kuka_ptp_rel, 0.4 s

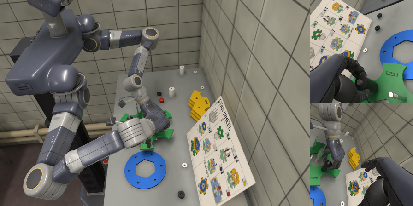R joints 94 76 -69 106 120 -82 -49, 370 -298 315, 10 19 -98, 46 86 21, 96, tips 15 -12 123, 24 106 124, 6 106 126, -10 40 66, -21 39 60. L joints 6 79 -108 107 36 -61 73, 352 -112 127, 1 0 -100, -70 71 -1, 25, tips 15 -26 124, 23 -66 126, 6 -67 125, -10 -43 56, -22 -41 51. Torso joints 691. Base. Camera 390 -835 974, -2 72 -69, 100 -5 -7

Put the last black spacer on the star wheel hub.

R: PTP_REL {A1 -0.04, A2 -0.01, A3 -0.03, A4 -0.05, A5 -0.03, A6 0.01, A7 -0.03}
L: PTP_REL {A1 -0.15, A2 -1.50, A3 -1.27, A4 -1.13, A5 -1.90, A6 0.91, A7 0.48}
L: GRIP(10.4)
